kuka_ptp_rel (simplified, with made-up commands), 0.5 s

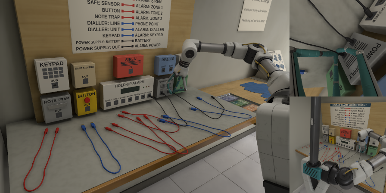R joints 128 44 -106 90 -89 79 -128, 704 -199 50, 34 -5 -94, 93 -13 34, 11, tips 0 -19 167, 8 -4 196, -6 -5 196. Torso joints 176. Base. Camera -26 717 495, 67 -63 -39, -67 -74 5

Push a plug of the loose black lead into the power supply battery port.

PTP_REL {A1 -1.44, A2 -2.21, A3 0.44, A4 -5.61, A5 0.33, A6 -0.44, A7 -3.29}
GRIP(7.9)
